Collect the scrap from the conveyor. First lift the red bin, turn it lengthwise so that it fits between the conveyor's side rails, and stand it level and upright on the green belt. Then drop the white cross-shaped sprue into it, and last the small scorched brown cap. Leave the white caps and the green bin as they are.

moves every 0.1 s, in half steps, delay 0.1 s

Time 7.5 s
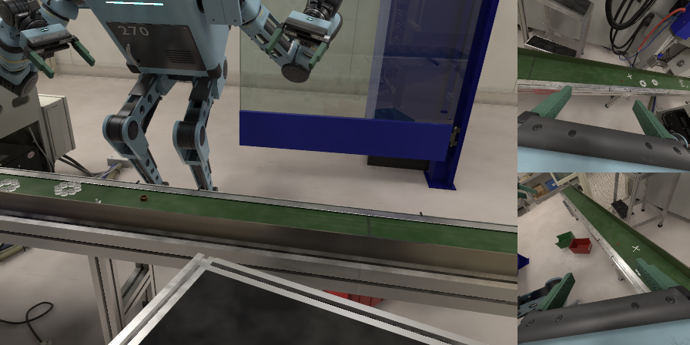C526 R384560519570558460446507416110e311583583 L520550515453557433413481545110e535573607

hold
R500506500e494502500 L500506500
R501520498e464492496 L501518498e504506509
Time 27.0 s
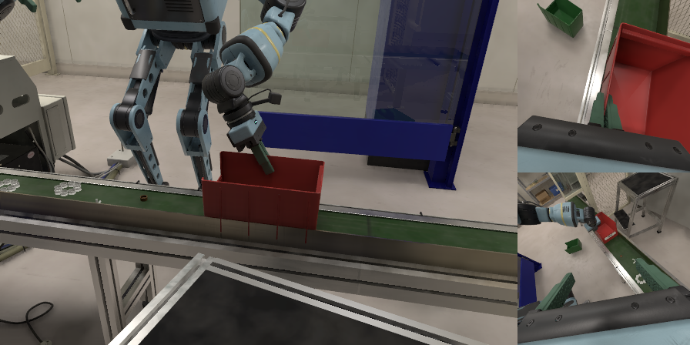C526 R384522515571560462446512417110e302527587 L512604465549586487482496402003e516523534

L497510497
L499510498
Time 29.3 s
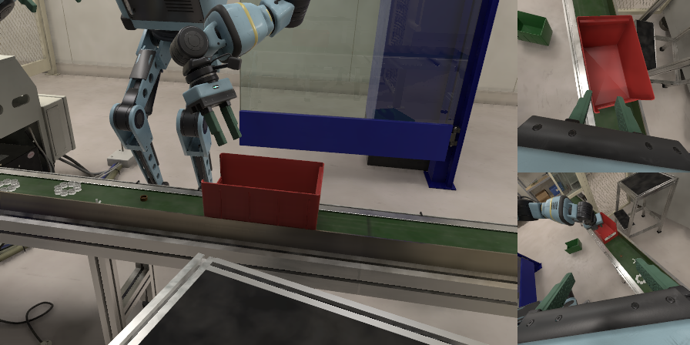C526 R384521515571560462446512417110e302527587 L487585464541584465442495419042e520519533

L428506499497536497500
L428510499496536499500
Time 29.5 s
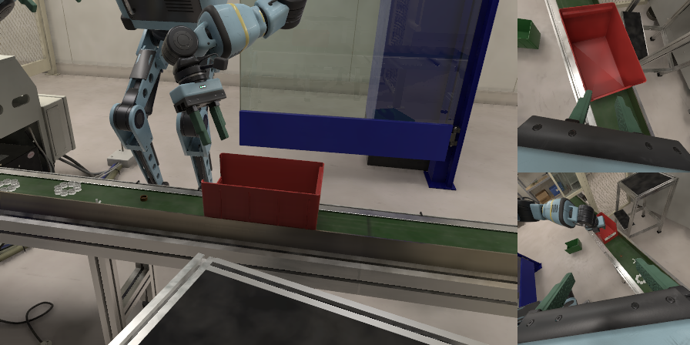C526 R384521515571560462446512417110e302527587 L479585464538583460432496427042e518520532

L428514499498536499500
L430516499498536499500
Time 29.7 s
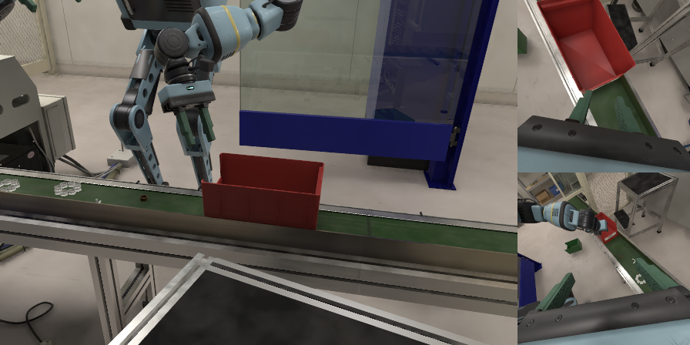C526 R384521515571560462446512417110e302527587 L471587464532583454422495437042e515521531

L430520499496536499500e475504491
L429524501496538499500
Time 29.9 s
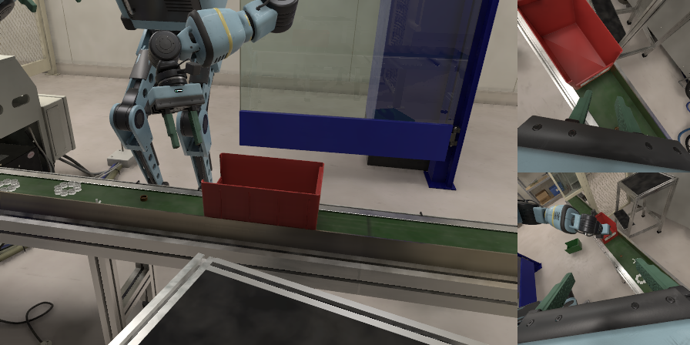C526 R384521515571560462446512417110e302527587 L464589464526582449414495448042e512522531

L430524499499536498500
L429526501499536498500
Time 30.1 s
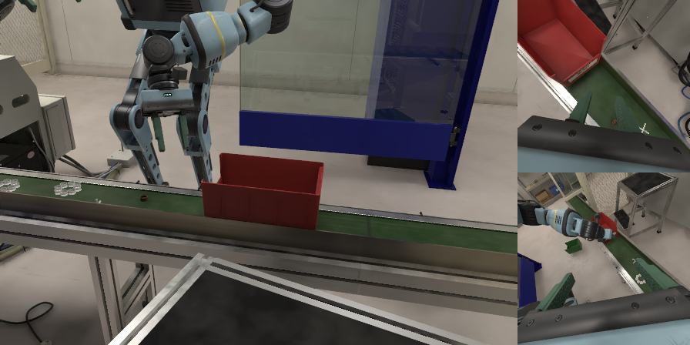C526 R384521515571560462446512417110e302527587 L456591464519581445408496461042e509522530

L431526502496536499500e470502490
L431528502498536499500e469494485
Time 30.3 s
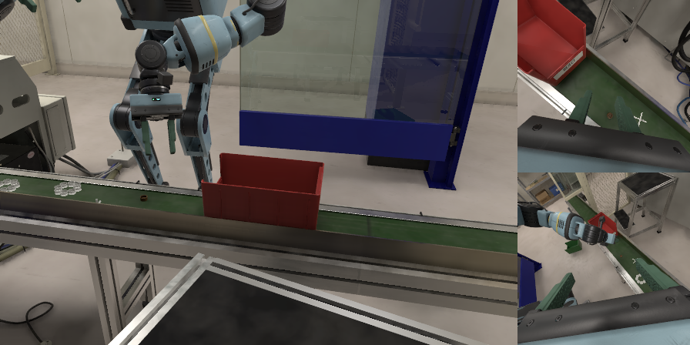C526 R384521515571560462446512417110e302527587 L448594464513581443404497474042e506524529

L429526501498536499500e465492484
L429526503498536499500e462496486
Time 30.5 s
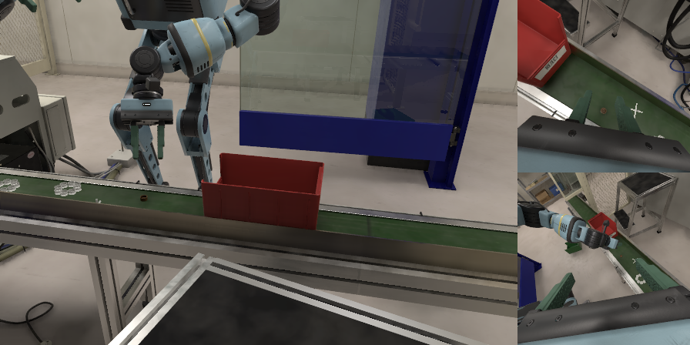C526 R384521515571560462446512417110e302527587 L441597464505580441401497487042e502523527

L431528504498536499500e461498489
L431526504498536499500e458500493
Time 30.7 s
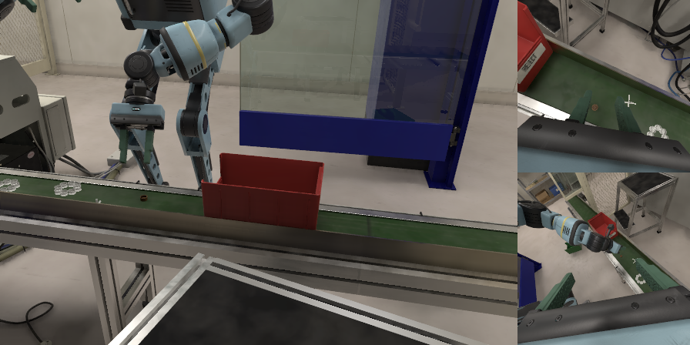C526 R384522515571560462446512417110e302527587 L433600464498580440400498500042e498523526

L431526504496536499500e457504497
L432526504496536499500
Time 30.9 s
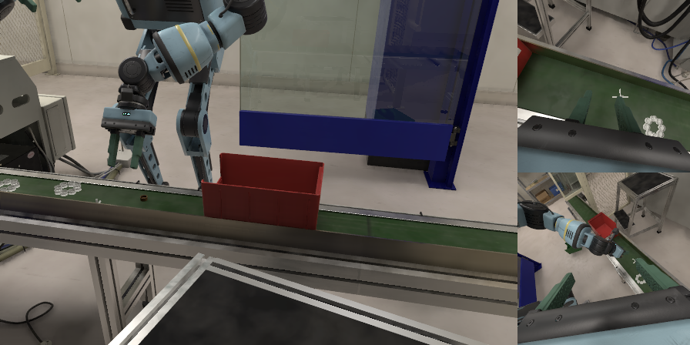C526 R384521515571560462446512417110e302527587 L425603464490580440401498514042e493523525

L439524504498532499500
L451516503498526499500
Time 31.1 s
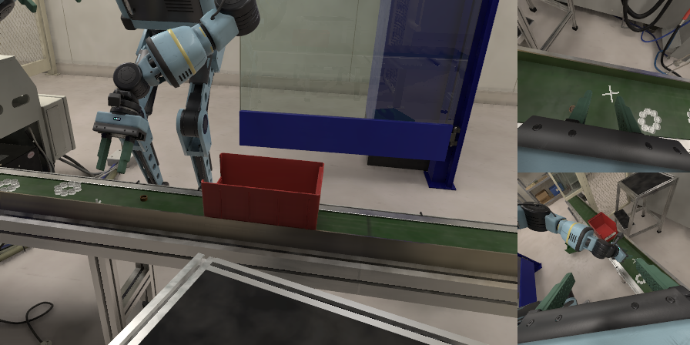C526 R384522515571560462446512417110e302527587 L418606465483579441404499527042e488523525

L470510502500516500500
L485506500500508500500
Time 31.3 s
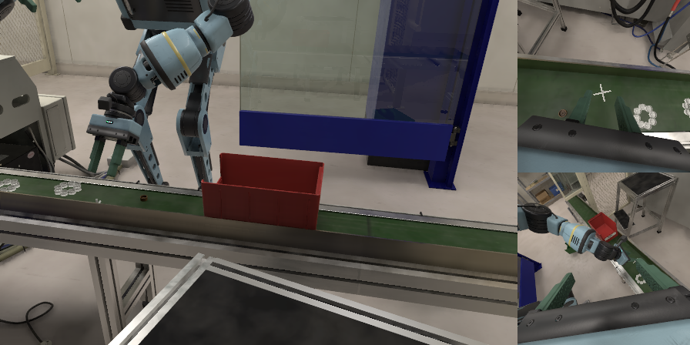C526 R384521515571560462446512417110e302527587 L414608465478579442406500535042e485524525

L492502500
hold
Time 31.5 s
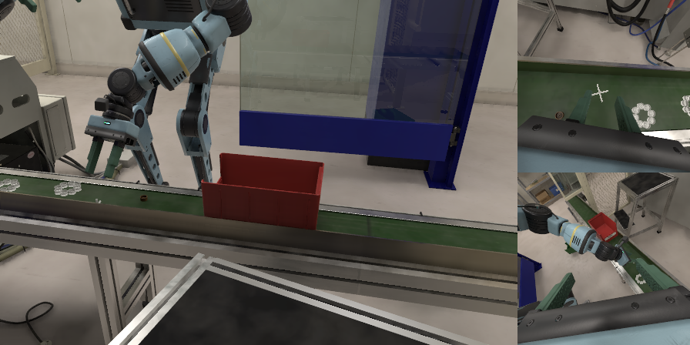C526 R384521515571560462446512417110e302527587 L413608465477579443407500537042e483524525

hold
L502502501
hold
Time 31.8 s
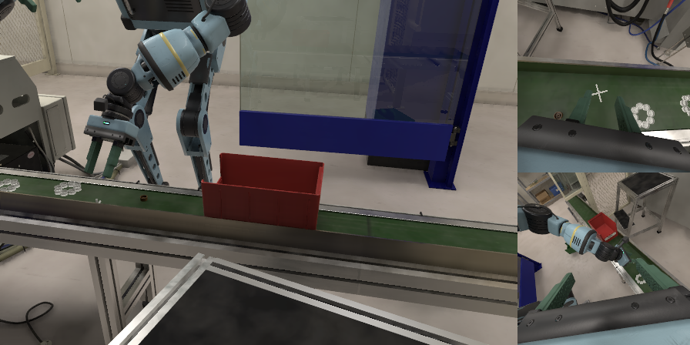C526 R384521515571560462446512417110e302527587 L412608465477579443407500537042e483524525

L500500500
L499506496
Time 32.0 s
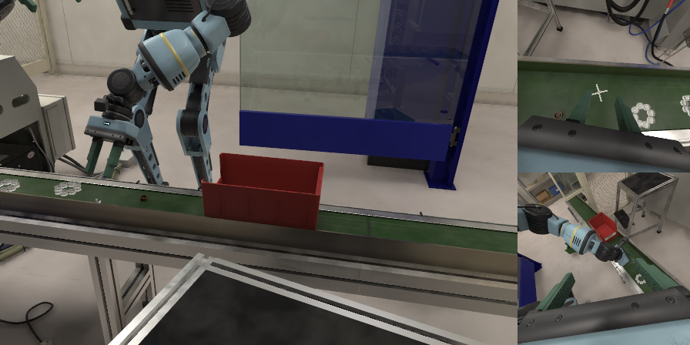C526 R384521515571560462446512417110e302527587 L412608465477579443407500537042e483524525

L498516491
L500532484
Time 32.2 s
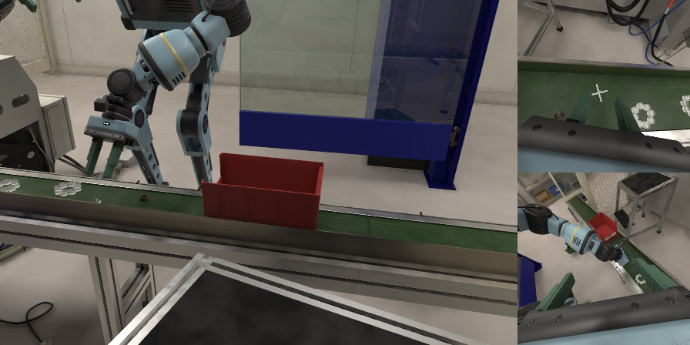C526 R384521515571560462446512417110e302527587 L412609465477579443407500537042e482524525

L498548477
L498554477
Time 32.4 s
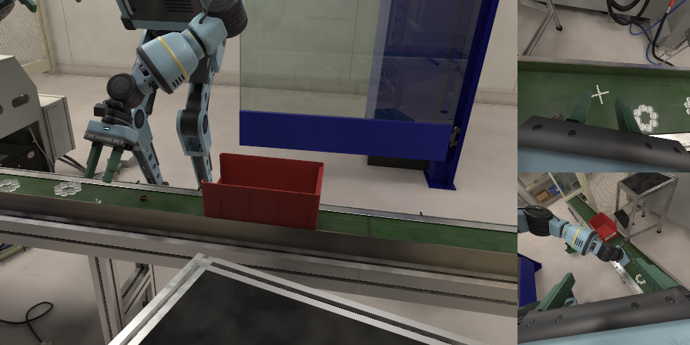C526 R384521515571560462446512417110e302527587 L412612463477579443407500537042e479525526

L496548482
L497536489
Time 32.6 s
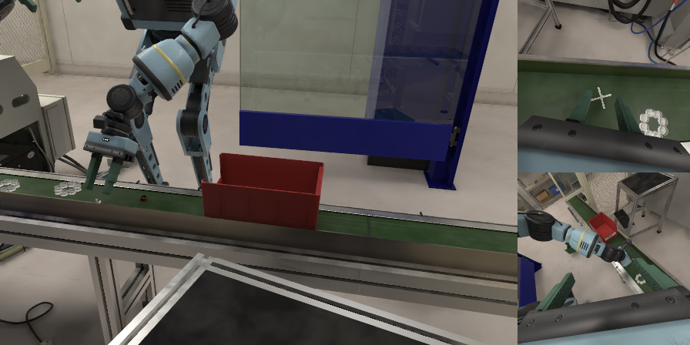C526 R384521515571560462446512417110e302527587 L412618460477579443407500537042e472528529

L499526496
L499516496
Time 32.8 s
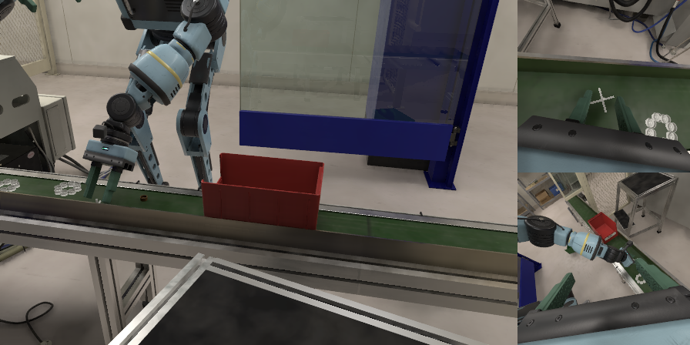C526 R384521515571560462446512417110e302527587 L412622459477579443407500537042e466529532

L499508498
L500504500
